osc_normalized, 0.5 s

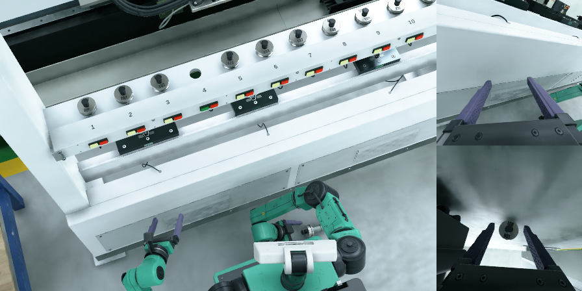R 295 -187 32, -4 -73 -68, 100 -5 0, 65. L 389 279 425, 78 -43 -46, -29 -89 34, 80. Camera -256 279 2338, 40 -11 -91, -34 -94 -3

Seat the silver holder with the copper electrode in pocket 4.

[-0.006, -0.102, -0.030, 0.008, -0.004, 0.007, -0.56, 0.000, 0.000, 0.000, 0.000, 0.000, 0.000, -1.00]
